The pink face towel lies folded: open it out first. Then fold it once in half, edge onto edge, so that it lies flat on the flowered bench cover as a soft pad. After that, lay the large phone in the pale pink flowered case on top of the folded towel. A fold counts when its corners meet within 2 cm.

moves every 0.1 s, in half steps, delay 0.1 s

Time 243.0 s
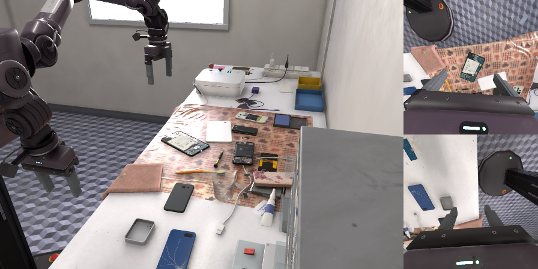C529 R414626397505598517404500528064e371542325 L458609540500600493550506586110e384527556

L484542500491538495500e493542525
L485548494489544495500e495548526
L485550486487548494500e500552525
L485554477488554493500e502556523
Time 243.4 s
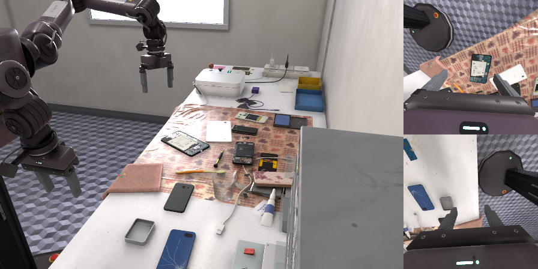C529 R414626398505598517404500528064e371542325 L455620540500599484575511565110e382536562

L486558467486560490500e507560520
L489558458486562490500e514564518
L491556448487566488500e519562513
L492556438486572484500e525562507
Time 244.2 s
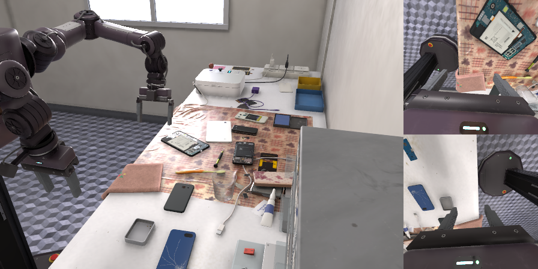C529 R414626398505599517404500528064e371542325 L452645516492594467593495464110e389562567

L494532414488586476500
Re502500501 L496526416489588472500e551536479
L495520420491588473500e557524474
L496516416492596469500e560518469
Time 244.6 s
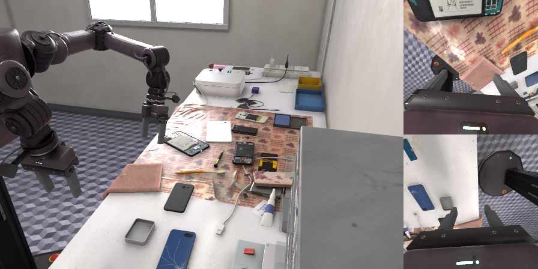C529 R414626397505599517404500528064e371542325 L451652499486593466551477417110e400572564

L495514424493590471500e561514465
L496508437497586474500e555504465
L496504445498584475500e554498463
L496502451498582475500e550496462
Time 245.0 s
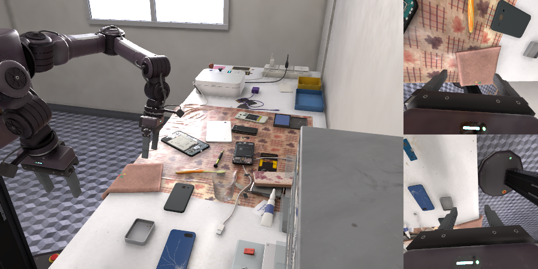C529 R414626397504599517404500528064e371542325 L451655482484595473479470407110e412575556

L498502460502578476500e545488462
L501500467504574478500e543484462
L503498474505568481500e541482461
L503496480507564481500e534478466
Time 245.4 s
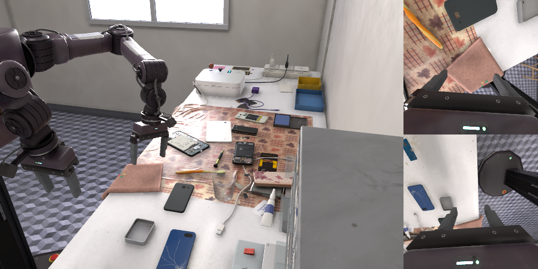C529 R414626397505599517404500528064e371542325 L451655474487598483426479436110e422572548

L506496485507558483500e529476468
L507496489508552486500e526478472
L508496494507546488500e521478475
L505494497509540490500e518482478
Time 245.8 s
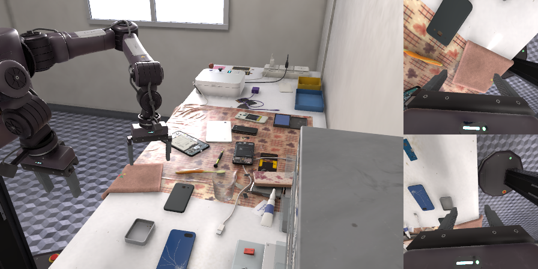C529 R414626397505599517404500528064e371542325 L453655471494600493404493473110e428567542

L505494497508532492500
L504496499506526493500e511486482
L504496501503520495500
L502496501503512497500
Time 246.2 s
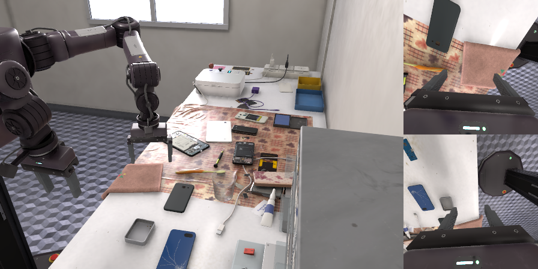C529 R414626397505598517404500528064e371542325 L455654471499600499400499496110e431564537

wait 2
L498498501500500500500
hold
R498504499 L498502499
R498516499e502516501 L498516499e503514495
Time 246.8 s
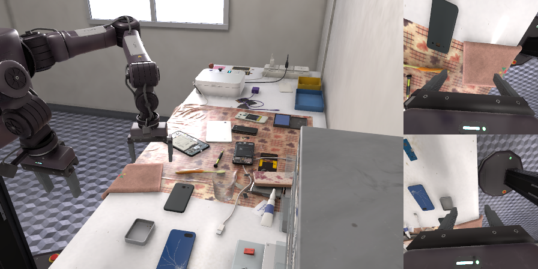C529 R414626397505598517404500528064e371542325 L455654471500600500400500500110e432563537

R498530499e500532500 L498530499e503530495
R498536499e500542500 L498536499e503540497
R498532499e500536500 L498532499e503536497
R498520501e502522501 L498520499e503522497
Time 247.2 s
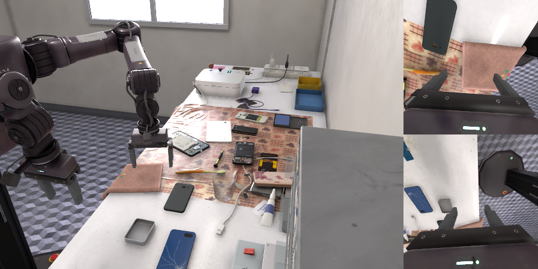C529 R414632397505598517404500528064e371548325 L455660471500600500400500500110e432569537

hold
L498498501
hold
R498500499
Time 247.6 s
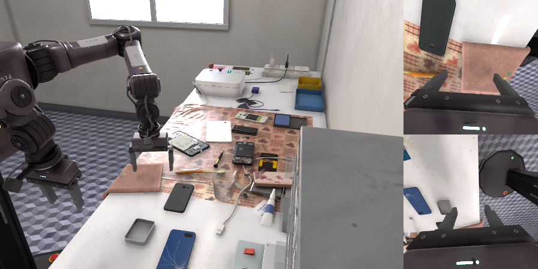C529 R414634397505598517404500528064e371550325 L455662471500600500400500500110e432571537

hold
L498502499500500500460
L496506501500500500460
L494508500500498500460e505492491
L494508500e505486489
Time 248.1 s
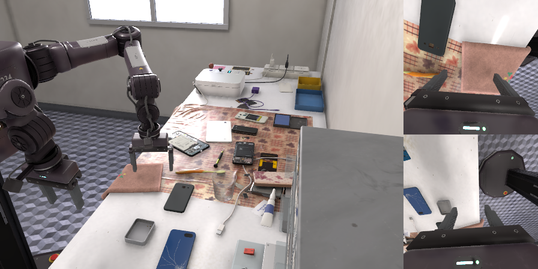C529 R414635397505598517404500528064e371550325 L455663471500600500400500500110e432571537

L496506501500500500460
L496506501500500500460
L496508501500500500473
L498508501
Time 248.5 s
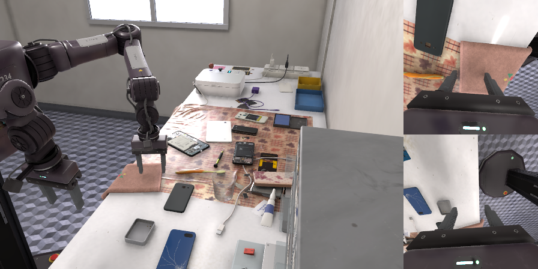C529 R414635397505598517404500528064e371550325 L454665471500600500400500499057e432570536

L498508499
L498508499
L498508499
L498506499
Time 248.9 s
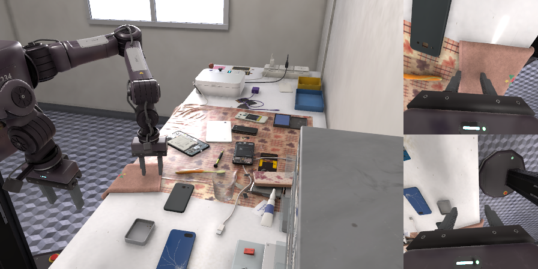C529 R414635397505598517404500528064e371550325 L454667471500600500400500499045e432571536

L498506499
L498508499
L498508501
L498508501
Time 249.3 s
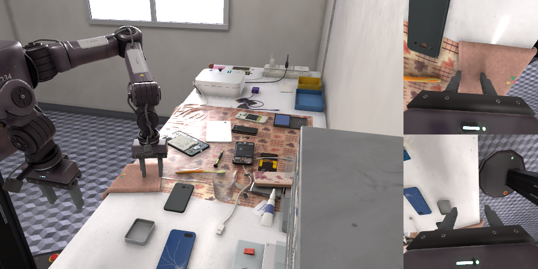C529 R414635397505598517404500528064e371550325 L454669471500600500400500499045e433572535

L498508501
L498508501
L498508501
L498498499
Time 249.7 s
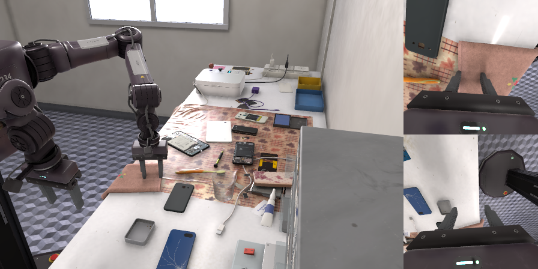C529 R414635397505598517404500528064e371550325 L454670471500600500400500499045e433572535

hold
L498502501
hold
hold
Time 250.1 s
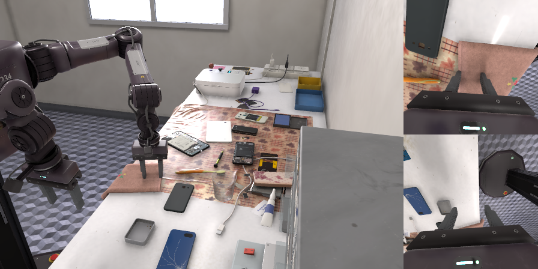C529 R414635397505598517404500528064e371550325 L454670471500600500400500499045e433572535

hold
L498502501
L498504501500500500490
L498504501500500500490
L498502501500500500490
hold
L498502501500500500490
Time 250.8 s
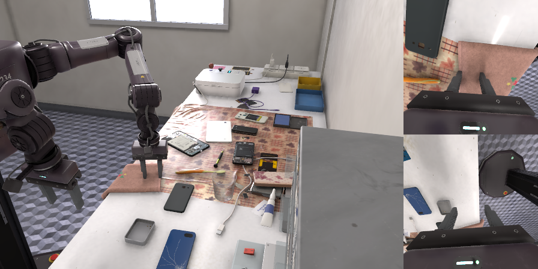C529 R414635397505598517404500528064e371550325 L454670471500600500400500499035e433572535

L498502499500500500490
L498502499501500498490
L498502501501500498490
L498502501500500500490
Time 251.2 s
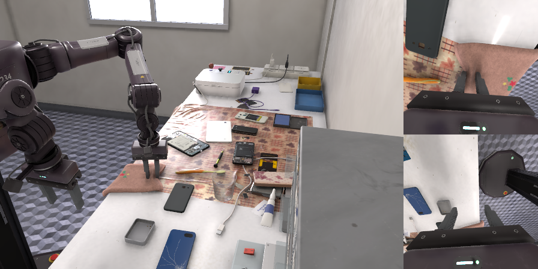C529 R414635397505598517404500528064e371550325 L454670471500600500400500499016e433572535

L498504501502500501492
L498504499502500501494
L498504501500500500495
hold
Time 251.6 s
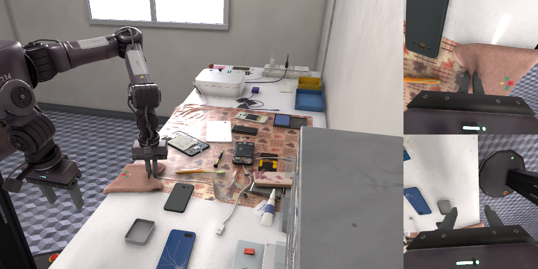C529 R414635397505598517404500528064e371550325 L454670471500600501400500499008e433572535

hold
L495488497500496500500
L494468490500490500500
L494442484500484500500e503468490
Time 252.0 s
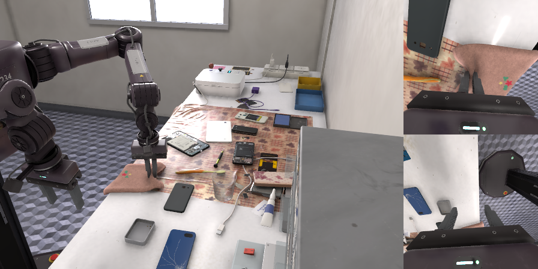C529 R414635397505598517404500528064e371550325 L453668470500600500400500497008e433572535

L491424479500480500500e502444484
L487422486502476501500e498436485
L485430494502474501500e490436489
L487444501500468500500e486452498
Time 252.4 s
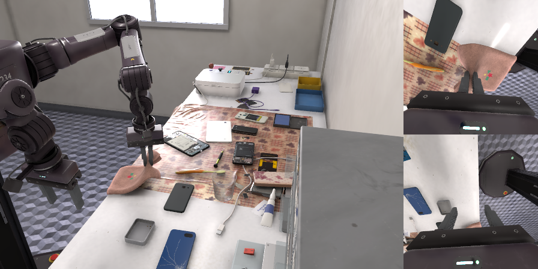C529 R414635397505598517404500528064e371550325 L452653467500600501402500481008e432562534

L486454507500464500500e484464504
L485460510500464500500e485474510
L486460513500464500500e484482512
L486460515500462500500e480476511
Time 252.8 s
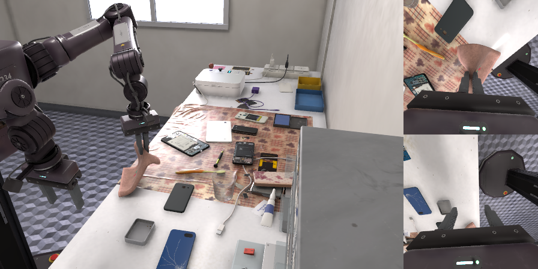C529 R414635397505598517404500528064e371550325 L449643469500600500410501456008e428553535

L484460514500462500500e480476511
L483462510500464500500e483480510
L483468508500464500500e482474504
L485472502500462500500e486476498
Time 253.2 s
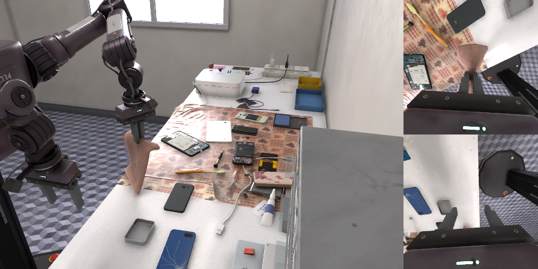C529 R414635397505598517404500528064e371550325 L446635471500600500426500433008e424548539

L483474493502462501500
L476474473502464501500e504470470
L472476451504466499500e512456447
L471488430507468498500e527462422
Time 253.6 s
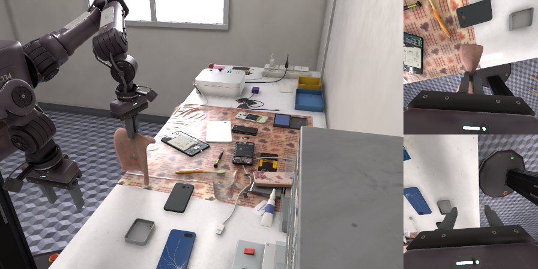C529 R414635398505599517404500528064e371550325 L442629468500600501447501415008e422542537

L471500416505470497500e537474408
L474512420505472497500e536486406
L481520441507474496500
L494536490512482495500
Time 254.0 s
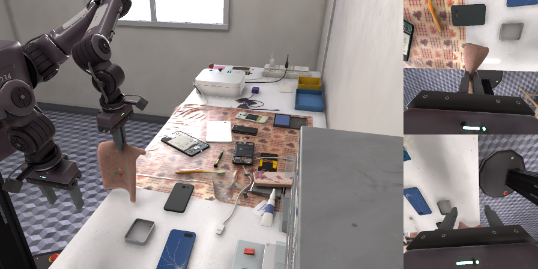C529 R414635397505598517404500528064e371550325 L436630451501600507466507406008e428535518

L509552538516492494500
L516560562516498494500
L518558571516500494500
L521556576516500494500e510518503
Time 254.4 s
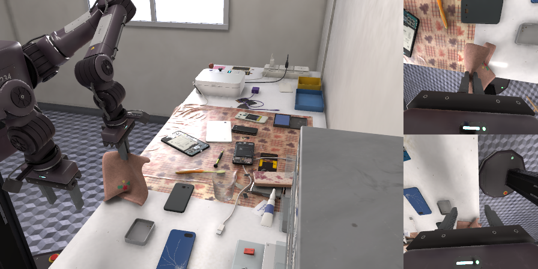C529 R414635397505598517404500528064e371550325 L438642458505598518472519406008e432539511

L520554578516500494500
L520552580516500494500
L520550580516500496500
L520542572511500497500
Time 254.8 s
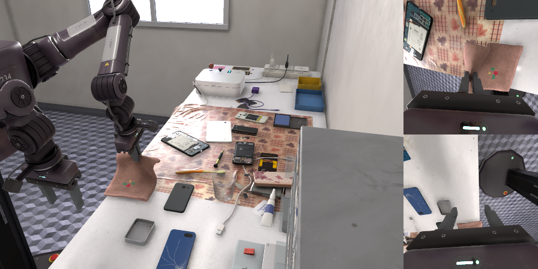C529 R414635397505598517404500528064e371550325 L443654475508595529473530409008e434543513

L516534562507500496500
L516530558505500497500
L514528557505500497500
L514528556e496530538
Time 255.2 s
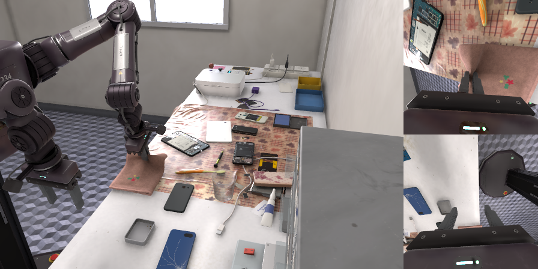C529 R414635397505598517404500528064e371550325 L447662489509594534473535410008e435548520

L515526554502500499500e494540546
L511520544504500499500e495532534
L508514531502500499533e496514515
L502506515502500499500e499502504
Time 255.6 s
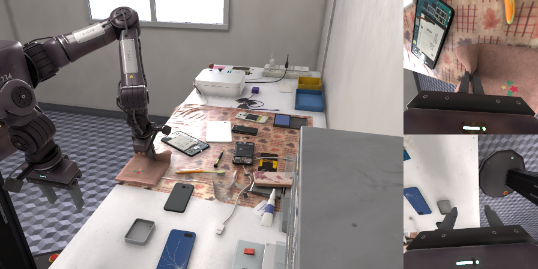C529 R414635398505598517404500528064e371550325 L450668500510593535473537411008e433555529

Le503502497
hold
hold
hold
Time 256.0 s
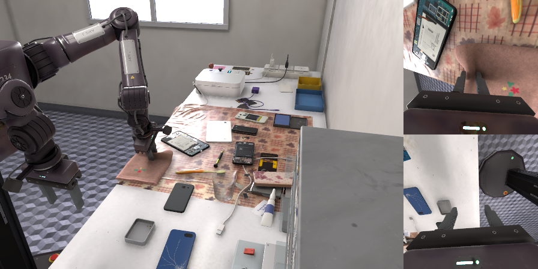C529 R414635397505598517404500528064e371550325 L451668501510593536473538411030e432556530

hold
hold
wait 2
R499500504 L497486495498498499500
R498500506 L496472491496496499500
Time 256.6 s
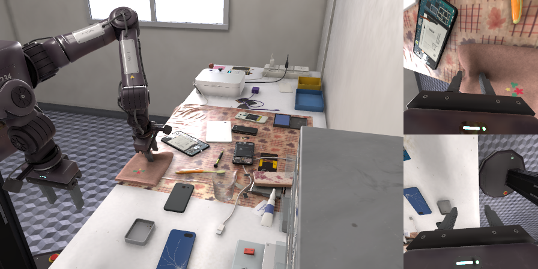C529 R414635397505598517404500528064e371550325 L451668501510593536474538411040e432556530

R498500506e511516499 L496478493496496499500
Re513538491
Re513546491
Re512544493 L498498499
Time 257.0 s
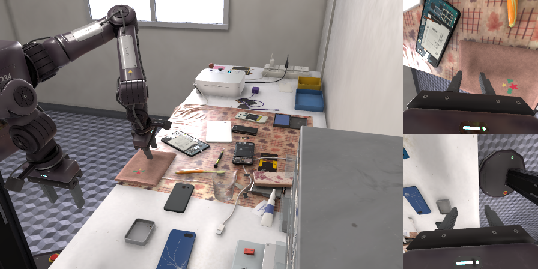C529 R414635399505598517404500528064e373554325 L451664500510593534476536410041e431554532

Re512542495
Re512546495 L498498499500500500524
R498502508 L494490500498494499500
R500506523e523500514 L489474501494486498500
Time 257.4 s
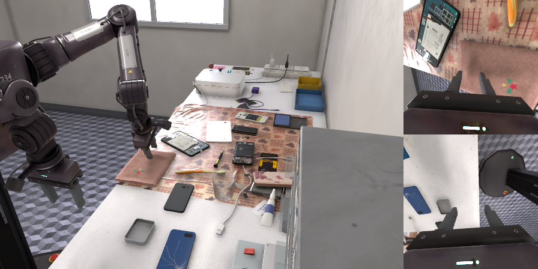C529 R414635398505598517404500528064e375564323 L451664500510593534476536410041e431554532

R504510540e533472530 L487472503492476500500
R505514551498500499500e543462541 L486484505489470501500
R506516555e545460547 L490494508489468501500
R508516556498500499500e545464549 L490498508490466499500
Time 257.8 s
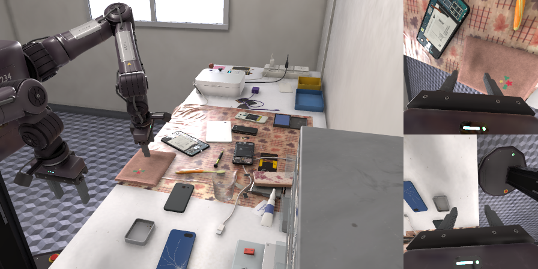C529 R415637406505599516404500528064e382560329 L448659500505595530491530405065e427553538

R508516554e546482552 L488496507490466499500
R506516555e545498549 L486496507491468502500
R504516555500500500500 L485498508491468502500
R504516555 L485498508490466499500
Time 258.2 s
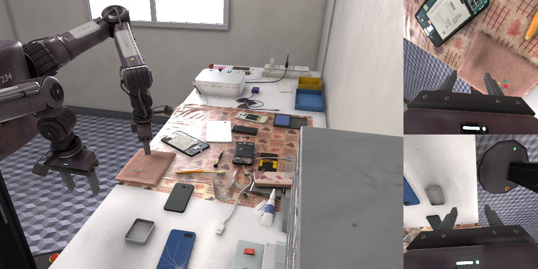C529 R417641419505599515404500528064e392555340 L446659502497597523516523404065e422556545

R506514555498500499500 L485498508490466499500
R506514555 L487498509492468500500
R506516555500500500500 L488498507491468502500
R506516553500500500500 L488498507489468501500
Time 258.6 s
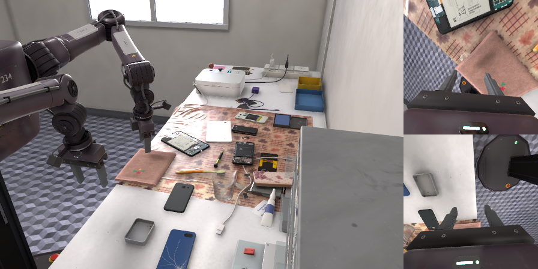C529 R419645432504599513404500528064e401557353 L444659505492599514540516410065e415561552

R506516553 L488498507490466499500
R504516555498500499500e523506560 L486498507490466499500e464538528
R504516555e520504563 L486498507491468502500e464542528
R506516555 L487498509491468502500
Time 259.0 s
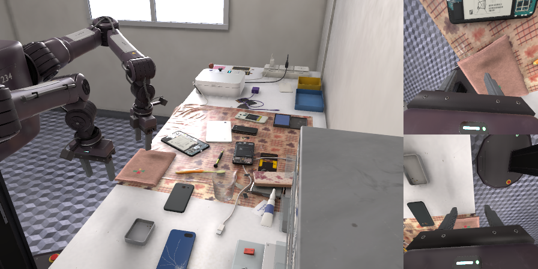C529 R421649444504599512404500528064e407559366 L441659506490599503562509422065e407568560

R506516553500500500500 L489498510492466500500
R506514553 L488496505490466499500
R506514553498500499500 L488496507490468499500
R506516555 L490498508489468501500
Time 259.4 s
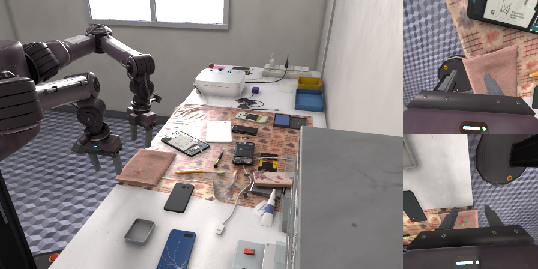C529 R423653457503599512404500528064e411562379 L439659508490599493580504440065e397576565

R506516555 L490498508491468502500e461518512
R506516553500500500500 L490498508492468500500e461512512
R505512545e499524549 L490498506492472500500e464508509
R502508532e499526533 L490498506494480500500
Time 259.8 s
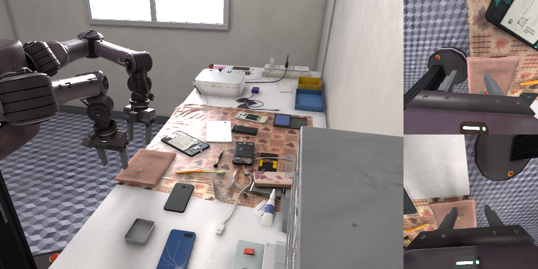C529 R425657469503599510404500528064e412564392 L437659510492598483592501462065e387581568

R502504517e500520525 L496496501496488499500
R498502506
R498498499500500500500
hold
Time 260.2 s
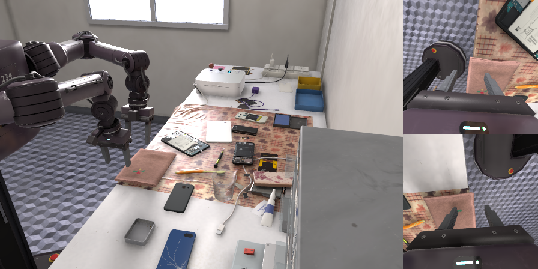C529 R426658474503599510404500528064e412568397 L436658511494598479596500472065e383582569

hold
hold
hold
L496496499
hold
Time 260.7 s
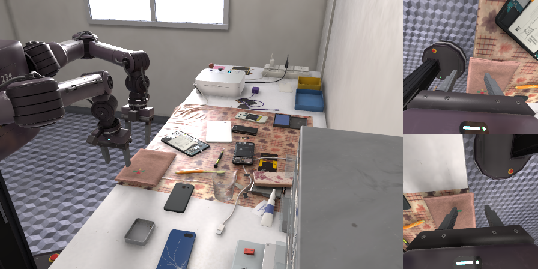C529 R426658474503599510404500528064e412568397 L436658511494598480596500471065e383582569

hold
R496502499500500500462 L499500498502500501462
R496514499 L498512499509500496500
R496526499e501522504 L498526499518500494500
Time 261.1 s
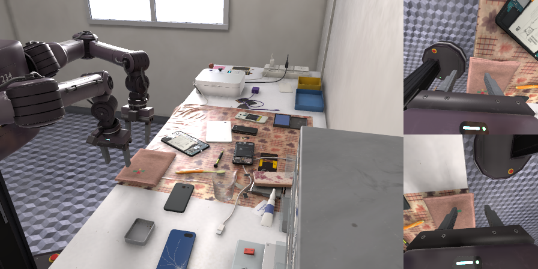C529 R425659474503599510404500528064e412568397 L436659511494598481596500471065e383582569

R496534499e500532506 L496534499524502494500e541484492
R498536499501502498500e500540506 L496536499525502492500
R498530499e501534504 L496530499516500494500
R496520499e501526504 L496520499507500498500
